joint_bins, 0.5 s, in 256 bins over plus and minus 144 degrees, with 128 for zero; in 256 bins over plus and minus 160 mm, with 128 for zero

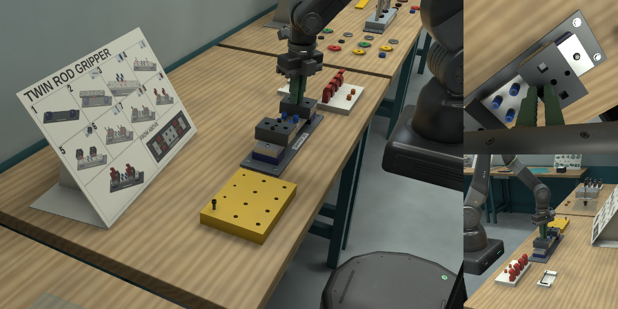R joints -28 29 110 0 41 59, 412 117 96, 0 0 -100, -52 -86 0, 8. Torso joints 501. Base. Camera 53 1173 616, 39 -75 -53, -88 -47 1

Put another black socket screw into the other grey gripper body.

128 128 128 128 128 185 0 128 128 128 128
